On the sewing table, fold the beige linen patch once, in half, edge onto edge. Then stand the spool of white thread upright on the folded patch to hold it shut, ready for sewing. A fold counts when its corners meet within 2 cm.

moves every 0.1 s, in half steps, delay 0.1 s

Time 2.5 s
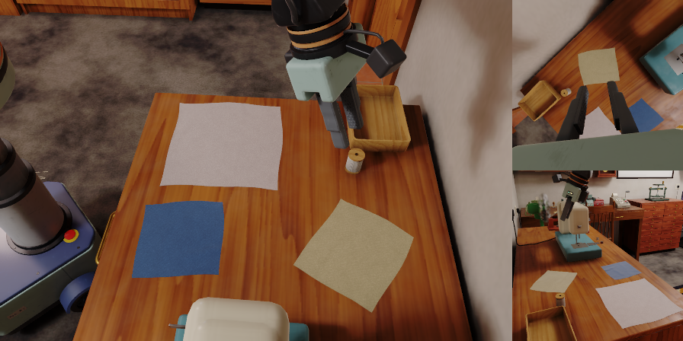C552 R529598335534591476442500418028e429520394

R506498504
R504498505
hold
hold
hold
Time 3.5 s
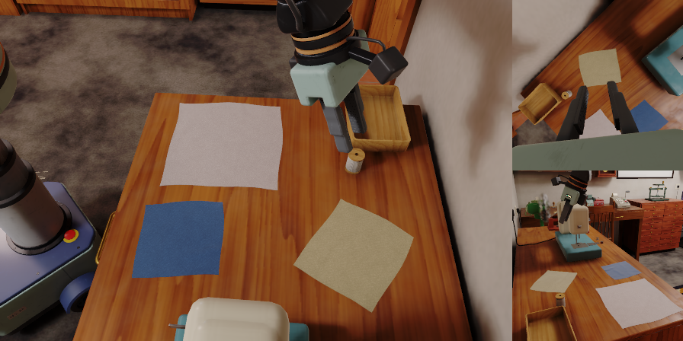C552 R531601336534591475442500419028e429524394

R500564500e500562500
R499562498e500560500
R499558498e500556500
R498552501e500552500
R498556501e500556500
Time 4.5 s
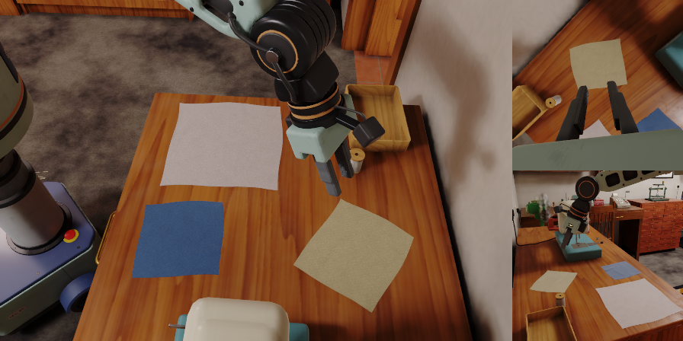C552 R531624336534591475442500419028e429546394

R500550500e500552500
R498552501e500552500
R499554498e500556500
R500550500e500552500
R500550500e501552502
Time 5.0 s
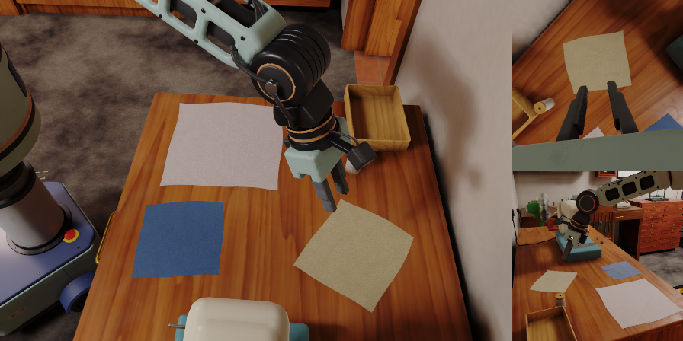C552 R531635336534591475442500419028e429557394

R500548500e500550500
R498548501e500548500
R500546500e500548500
R497540499e498544501
R500530500e498538501
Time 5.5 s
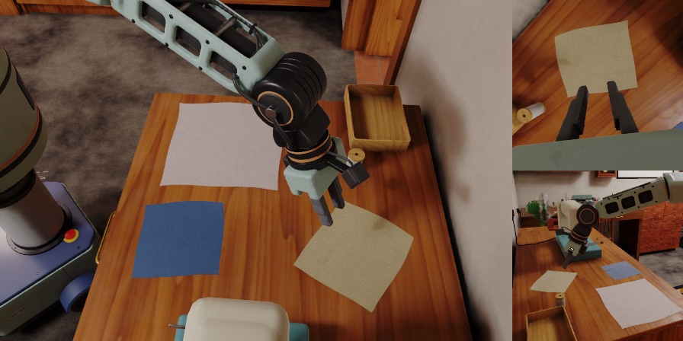C552 R531645336534591475442500419028e429567394

R500518500
R500506500
hold
hold
hold
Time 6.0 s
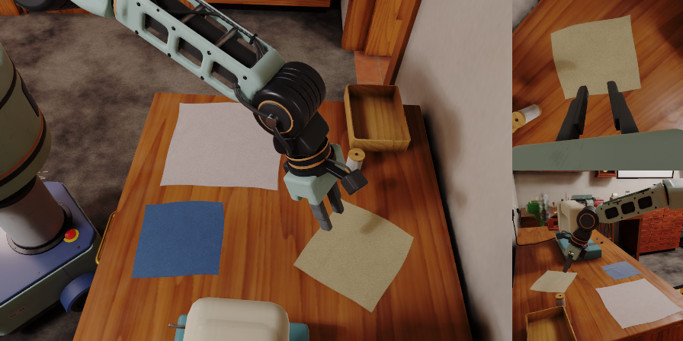C552 R531648336534591475442500419028e429571395

hold
hold
R502518495499500498506
R507536490499500498510
R511554491499500498500
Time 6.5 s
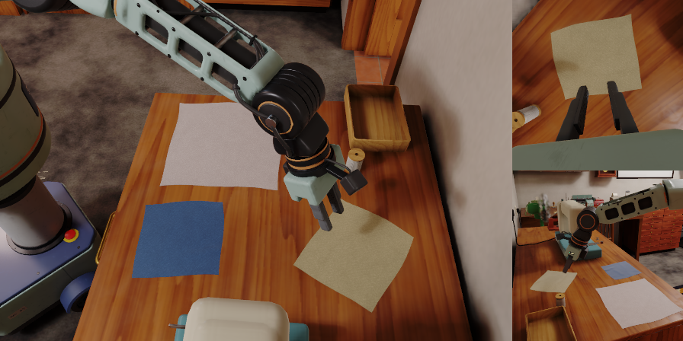C552 R531649336535590475442500418028e429572395

R512558492499500498500
R507548492
R505538496
R505530502
R502524504
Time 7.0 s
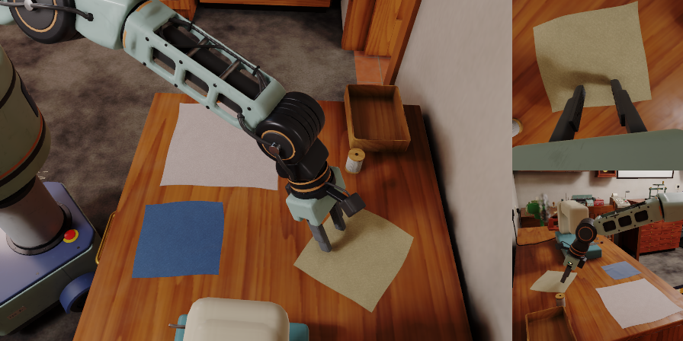C552 R533659334535590475442500419038e430582391

R496518506501498502500
R485516507503494505500
R471516509507490510500
R455516508509486514500
R440516508511482519500
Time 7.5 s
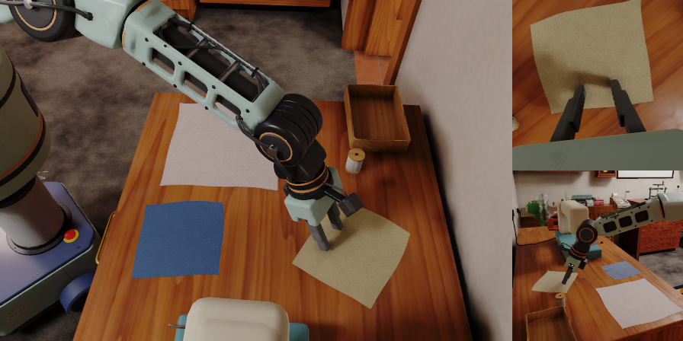C552 R530660335534591478446500416037e430579391

R430518510513478523500
R424518511514476525500
R420518513514474526500
R417518512513474527500
R416516514511474528500
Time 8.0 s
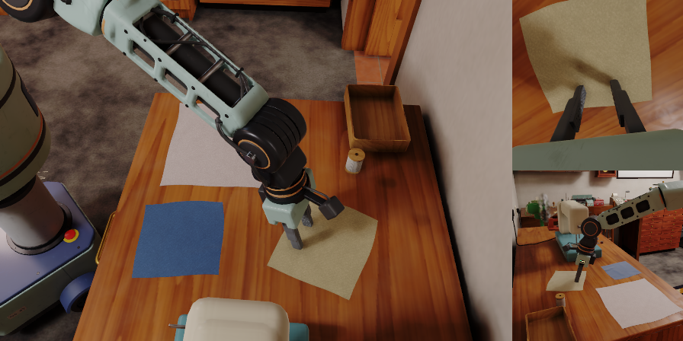C552 R518660337525596489458500409036e428571390

R416516514511474528500
R417516512509474529500
R423516509508474527500
R429516508507478525500
R442516509506482522500
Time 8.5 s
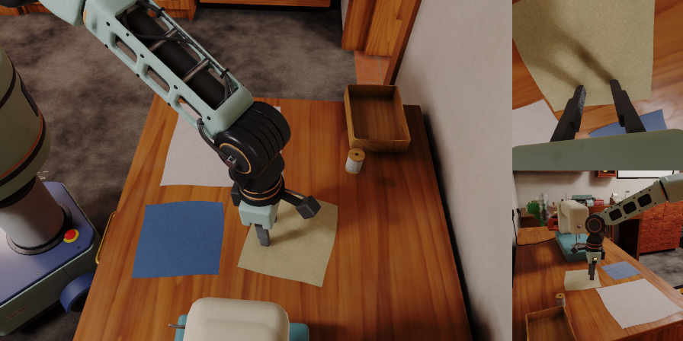C552 R503661339509600498475500403036e425565388

R455516508503486516500
R469514505
hold
R490514502502498504500
hold
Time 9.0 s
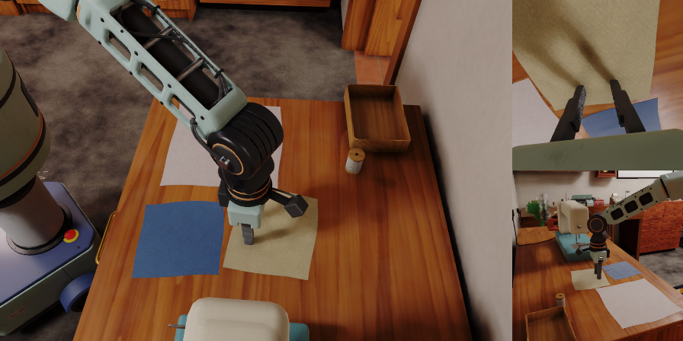C552 R497661340501600500482500402036e425562388

R494514501
hold
R496502500
R497482497
R506464484499500498490
R521448460498500492490
R530450445497500488487
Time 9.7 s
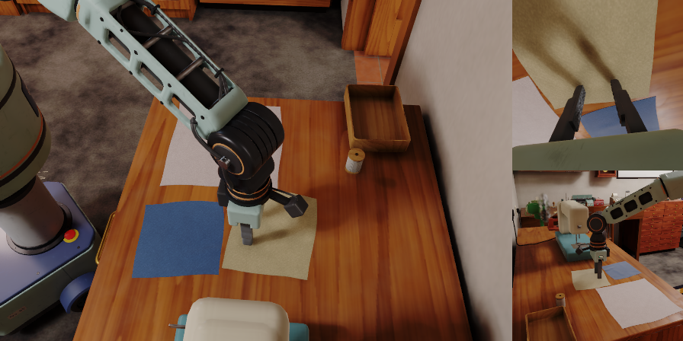C552 R497659339501600500483500402038e424561388

R530462440499500487500
R523476454
R514484474
hold
R503498497499500498500
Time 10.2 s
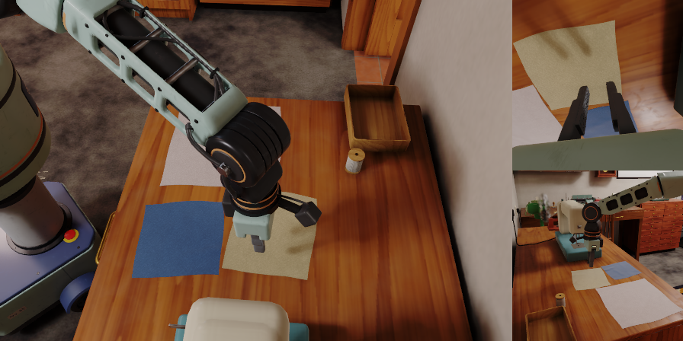C552 R502652330507600499483500401025e423565381

hold
hold
hold
R500512487
R502524471501500502500
